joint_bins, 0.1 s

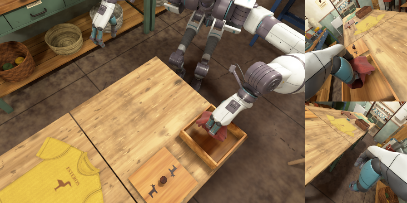R joints 151 72 -78 123 -103 94 -119, 681 -340 162, 0 0 -100, 98 -22 0, 60, tips 21 18 153, 30 98 155, 6 98 154. L joints 145 57 -83 98 84 -71 24, 858 273 131, 2 0 -100, -95 33 -2, 4, tips 25 -49 151, 29 -74 154, 6 -73 153. Torso joints 155. Camera 1263 168 855, -46 -19 -87, -45 89 4

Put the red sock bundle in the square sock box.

128 128 128 128 128 128 128 130 128 128 128 128 128 128 128 128 128 126 130 128 128 129 129 123 0 128 128 128 128 128 128 128 128 128 128
